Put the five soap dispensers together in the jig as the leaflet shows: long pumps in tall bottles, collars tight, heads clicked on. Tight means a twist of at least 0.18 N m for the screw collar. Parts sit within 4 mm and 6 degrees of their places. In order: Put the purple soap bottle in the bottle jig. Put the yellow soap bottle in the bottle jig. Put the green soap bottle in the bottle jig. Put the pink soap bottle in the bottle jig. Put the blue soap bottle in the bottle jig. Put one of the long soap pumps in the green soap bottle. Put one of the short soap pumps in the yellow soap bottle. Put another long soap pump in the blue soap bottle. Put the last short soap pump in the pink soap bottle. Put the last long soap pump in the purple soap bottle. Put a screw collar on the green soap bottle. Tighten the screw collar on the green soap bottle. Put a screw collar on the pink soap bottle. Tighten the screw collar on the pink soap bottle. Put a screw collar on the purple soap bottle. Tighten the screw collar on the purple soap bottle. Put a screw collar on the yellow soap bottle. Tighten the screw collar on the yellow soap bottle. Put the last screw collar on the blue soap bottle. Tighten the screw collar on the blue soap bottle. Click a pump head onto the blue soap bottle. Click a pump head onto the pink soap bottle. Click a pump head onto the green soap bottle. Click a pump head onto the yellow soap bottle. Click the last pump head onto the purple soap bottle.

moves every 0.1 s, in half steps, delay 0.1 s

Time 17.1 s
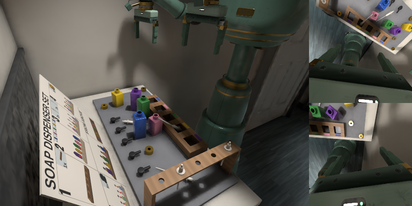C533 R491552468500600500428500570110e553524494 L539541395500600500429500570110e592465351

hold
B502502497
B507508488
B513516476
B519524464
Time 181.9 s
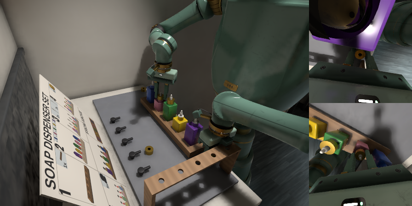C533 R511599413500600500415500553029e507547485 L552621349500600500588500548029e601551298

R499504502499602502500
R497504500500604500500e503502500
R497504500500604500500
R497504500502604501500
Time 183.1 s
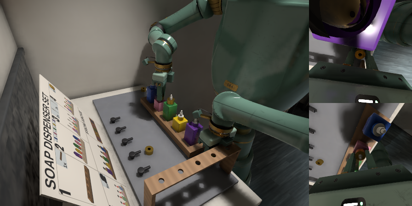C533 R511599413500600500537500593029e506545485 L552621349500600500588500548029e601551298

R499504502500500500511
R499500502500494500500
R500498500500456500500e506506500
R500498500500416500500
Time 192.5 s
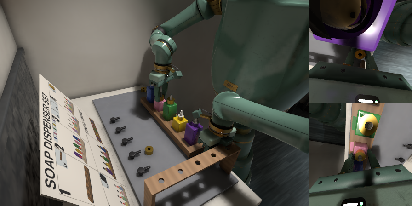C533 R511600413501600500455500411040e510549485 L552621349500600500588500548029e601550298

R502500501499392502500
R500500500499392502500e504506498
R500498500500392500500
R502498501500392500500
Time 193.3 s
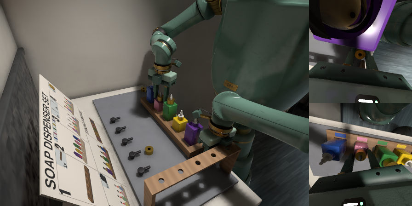C533 R511601413501600500584500446040e510550485 L552621349500600500588500548029e601551298

R500500500499400502500
R500498500500436500500
hold
R502500501500496500500
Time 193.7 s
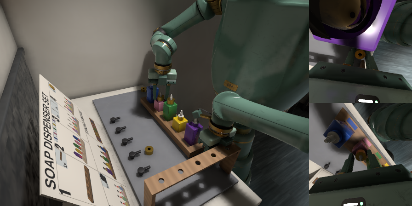C533 R510600413500600500600500501040e511551485 L552621349500600500588500548029e601551298

hold
hold
R501498498500500500460
hold
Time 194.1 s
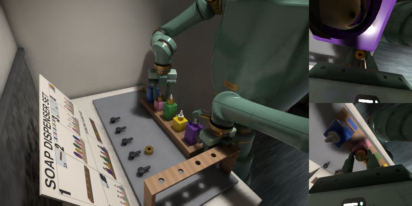C533 R511601413500600500600500502040e511551485 L552621349500600500588500548029e601551298

hold
R500500500
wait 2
R500500500500544500500e504504501
R500500500500588500500
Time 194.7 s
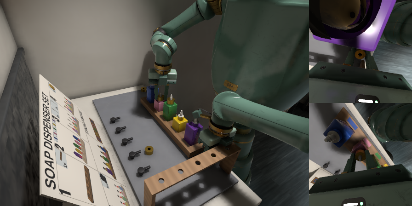C533 R511600413500600500600500499029e511551485 L552621349500600500588500548029e601551298

R500500500500606500500
R500500500500608500500
R500500500500608500500
R500500500499608502500e500502503
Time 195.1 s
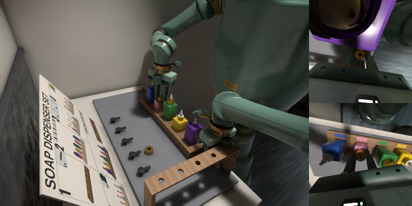C533 R511601413501600500564500423029e510550485 L552621349500600500588500548029e601550298

R500500500499608502500
R500500500500608500500
R498500499500608500500
R500500500500608500500e500500500
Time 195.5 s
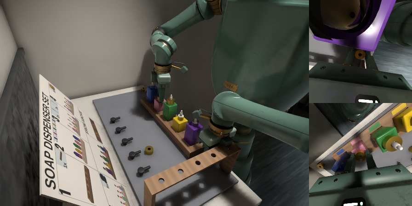C533 R511601413501600500492500400029e509549485 L552621349500600500588500548029e601551298

R500500500499608502500
R500500500499608502500
R500500500500608500500
R498500499500610500500
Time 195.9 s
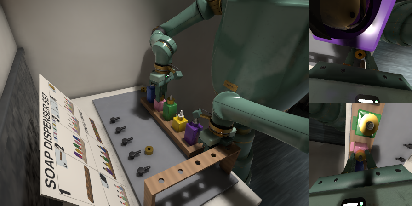C533 R511601413500600500423500436029e509549485 L552621349500600500588500548029e601551298

R500500500500608500500e501500498
R500500500500608500500
R500500500500606500500
R500500500500608500500
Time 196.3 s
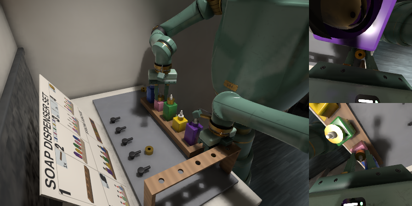C533 R511601413500600500400501508029e509548485 L552621349500600500588500548029e601551298

R500500500500608500500
R500500500502608501500e501502498
R500500500502608501500
R500500500500608500500
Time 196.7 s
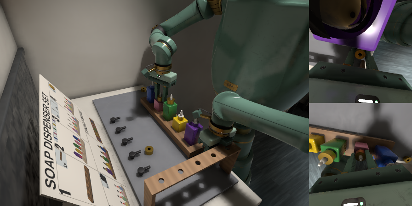C533 R511601413500600500436500577029e508548485 L552621349500600500588500548029e601550298

R500500500499608502500
R500500500500600500500
R500500500500566500500
R500500500500530500500
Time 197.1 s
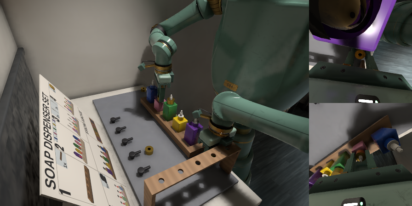C533 R510601413500600500495500600030e508547485 L552621349500600500588500548029e601550298

hold
hold
R502500501500502500516
hold
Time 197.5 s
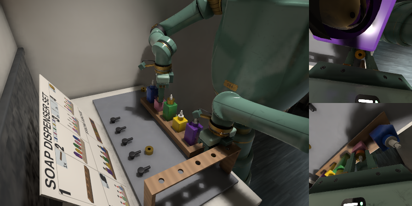C533 R510601413500600500497500600031e508547485 L552621349500600500588500548029e601550298

hold
hold
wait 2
R500496500 L500500500
R501490498e493480499 L500502500e500494503
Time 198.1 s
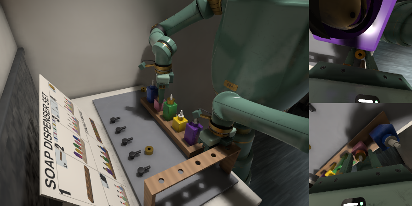C533 R510601413500600500498500600045e508547485 L552621349500600500588500548029e601550298

R501480498e488462498 Le502488507
R500472500e487450500 Le505484510
R500468500e490444499 Le508482512
R500464500e490442499 Le508478515
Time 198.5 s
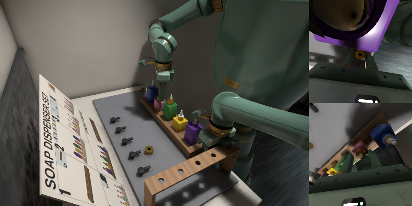C533 R511597413500600500498500600045e505537485 L552621349500600500588500548029e601547300

R500462500e493442499 Le508478515
R500464503e494446500 L502500501e507478514
R500468503e496452499 Le505480512
R500474500e494460498 L502498501e505484510
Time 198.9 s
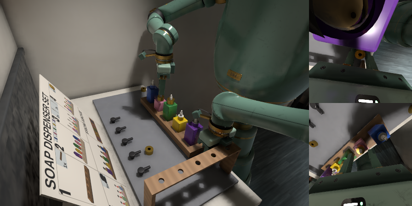C533 R510589413500600500498500600045e504526485 L552621349500600500588500548029e602543303

R500482500
Re494482498
hold
hold
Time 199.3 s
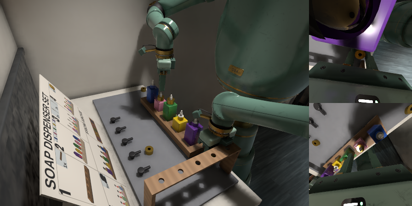C533 R510586413500600500498500600045e503521484 L552621349500600500588500548029e603541304

hold
R501498498
hold
Re513522503
Re529548506
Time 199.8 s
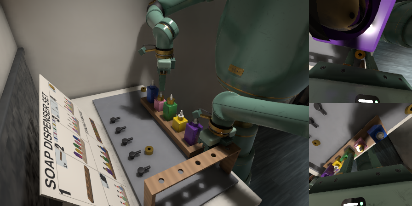C533 R510586413500600500498500600045e504523484 L552621349500600500588500548029e603541304

Re539562507
Re544564503
Re548566499
Re551564493
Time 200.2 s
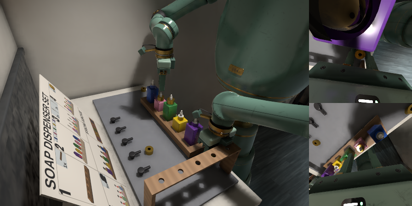C533 R510586413500600500498500600045e512536485 L552621349500600500588500548029e603541304

Re556564487
Re558562481
Re560560475
Re561558471
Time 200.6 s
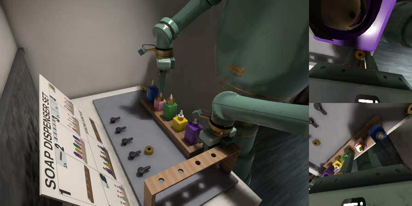C533 R510586413500600500498500600045e524549482 L552621349500600500588500548029e603541304

Re553544471
hold
hold
L500500500
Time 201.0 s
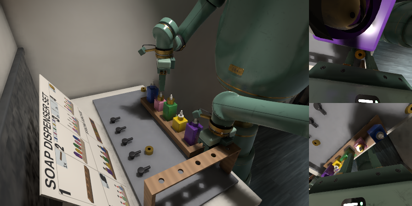C533 R511586413500600500498500600045e531555478 L552621349500600500588500548029e603541304

hold
hold
R493500502500498500500
R483500504500494500500
R471500507500490500500e485490506
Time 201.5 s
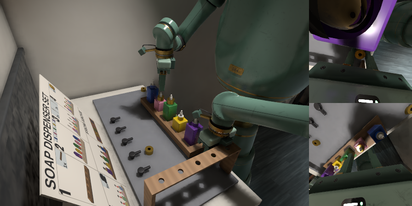C533 R510586413500600500498500600045e531555478 L552621349500600500588500548029e603541304

R457500508500484500500e475482508
R440502512500480500500e469478508
R425502515500476500500
R429508529500472500500
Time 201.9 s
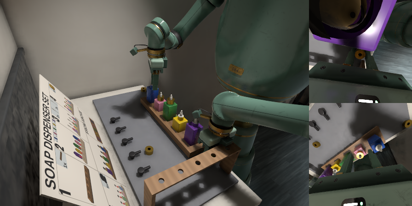C533 R499587415500600500485500599045e525551479 L552621349500600500588500548029e603541304

R441512545499470502500
R456520565499470502500
R468526575499468502500e525502542
R475530579500468500500
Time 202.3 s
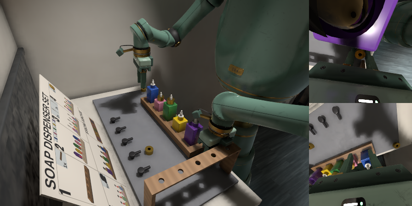C533 R487590425500600500464500593045e528550485 L552621349500600500588500548029e603541304

R481530578502470501500
R491528579502470501500
R505528580500472500500e539494556
R514528583500472500500
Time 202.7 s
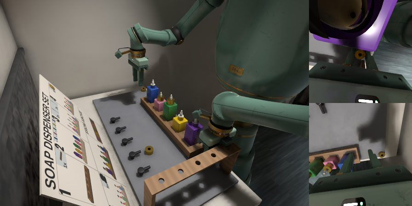C533 R484596442500600500444500583045e534549497 L552621349500600500588500548029e603541304

R517528582502472501500
R515530578502474501500
R513530571500478500500
R512532557500484500500e535494530
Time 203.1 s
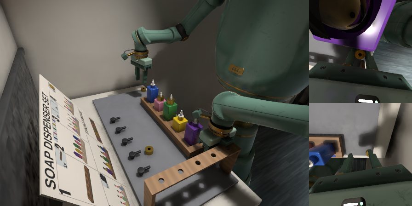C533 R487603458500600500429500571045e542546508 L552621349500600500588500548029e603541304

R511534543500490500500
R508530528
R504524517
R504516508
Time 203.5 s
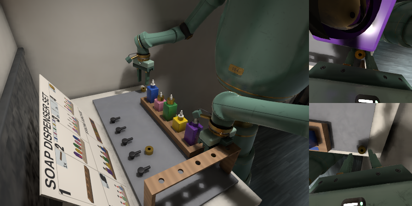C533 R489609467500600500425500566045e547546510 L552621349500600500588500548029e603541304

hold
hold
hold
Re514518483
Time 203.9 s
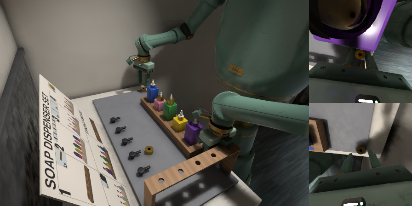C533 R489611467500600500425500566045e547546510 L552621349500600500588500548029e603541304

R498498499e529540462
Re538552446
Re539552436
R500500500502500501500e534546429
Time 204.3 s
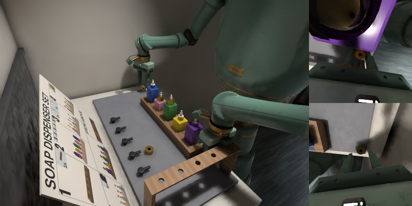C533 R489611467500600499425501566045e554556500 L552621349500600500588500548029e603541304

Re531542424
R502500501e526538420
Re518528429
hold
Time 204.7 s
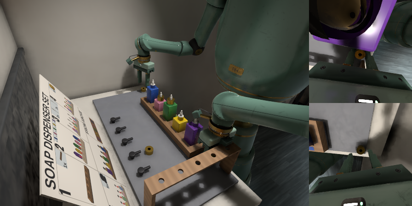C533 R489611467500600499425500566045e559563485 L552621349500600500588500548029e603541304

hold
hold
R500506500
R500514500
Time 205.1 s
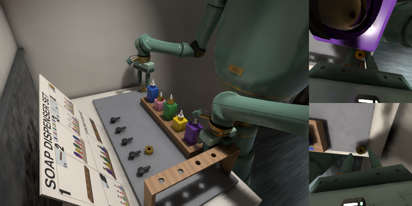C533 R489611467500600500425500566045e560564484 L552621349500600500588500548029e603541304

R502524501
R502530501
R502528501
R502526501
